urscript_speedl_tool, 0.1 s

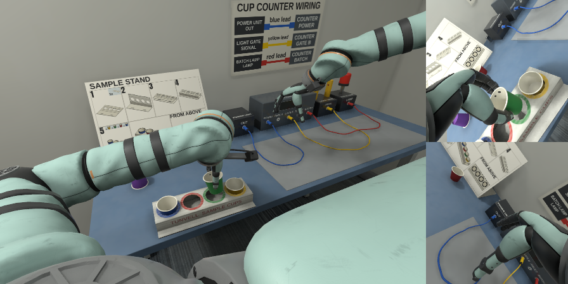R 230 277 620, 0 100 0, -60 0 80, 81, tips 12 -11 103, 18 89 104, 3 89 106. L -11 353 415, 0 100 0, 13 0 -99, 38, tips 13 -12 104, 18 -63 105, 4 -63 106. Base. Camera 444, -2 51 86, 100 4 0

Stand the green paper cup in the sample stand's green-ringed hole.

speedl(in_tool([0.009, -0.005, 0.000, 0.00, 0.00, 0.00]), a=5) # right
rq_move(0) # right
set_thumb([0.000, 0.000, 0.000]) # right
set_index([0.000, 0.000, 0.000]) # right
set_middle([0.000, 0.000, 0.000]) # right
speedl(in_tool([0.000, 0.000, 0.000, 0.00, 0.00, 0.00]), a=5) # left
rq_move(146) # left
set_thumb([0.000, 0.000, 0.000]) # left
set_index([0.000, 0.000, 0.000]) # left
set_middle([0.000, 0.000, 0.000]) # left
set_base([0.000, 0.000, 0.00])
